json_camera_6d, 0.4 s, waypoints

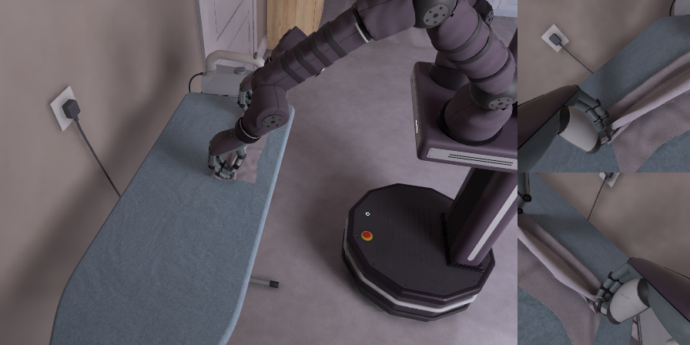R -10 -182 1197, 2 71 71, -99 -7 9, 0, tips 15 42 138, 20 54 141, 4 49 140, -12 45 136, -27 47 121. L -73 -9 1024, 2 71 70, 97 16 -19, 0, tips 15 -39 138, 21 -51 140, 4 -48 140, -12 -44 136, -27 -47 121. Camera 1622, -1 -71 -71
{"right": {"position": [-0.010, -0.182, 1.197], "rotation": [-0.111, 0.704, -0.701, -0.994, -0.067, 0.090], "gripper": 0.000, "thumb": [0.015, 0.042, 0.138], "index": [0.020, 0.054, 0.141], "middle": [0.004, 0.049, 0.140], "ring": [-0.012, 0.045, 0.136], "little": [-0.027, 0.047, 0.121]}, "left": {"position": [-0.073, -0.009, 1.024], "rotation": [0.247, -0.685, 0.685, 0.969, 0.163, -0.187], "gripper": 0.000, "thumb": [0.015, -0.039, 0.138], "index": [0.021, -0.051, 0.140], "middle": [0.004, -0.048, 0.140], "ring": [-0.012, -0.044, 0.136], "little": [-0.027, -0.047, 0.121]}}

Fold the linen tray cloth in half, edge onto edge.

{"right": {"position": [0.011, -0.180, 1.195], "rotation": [-0.102, 0.706, -0.701, -0.995, -0.059, 0.085], "gripper": 0.000, "thumb": [0.019, 0.069, 0.125], "index": [0.019, 0.032, 0.131], "middle": [0.005, 0.041, 0.136], "ring": [-0.012, 0.045, 0.136], "little": [-0.027, 0.047, 0.121]}, "left": {"position": [-0.049, -0.004, 1.021], "rotation": [0.247, -0.685, 0.686, 0.969, 0.168, -0.181], "gripper": 0.000, "thumb": [0.019, -0.067, 0.125], "index": [0.019, -0.032, 0.132], "middle": [0.005, -0.040, 0.135], "ring": [-0.012, -0.044, 0.136], "little": [-0.027, -0.047, 0.121]}}
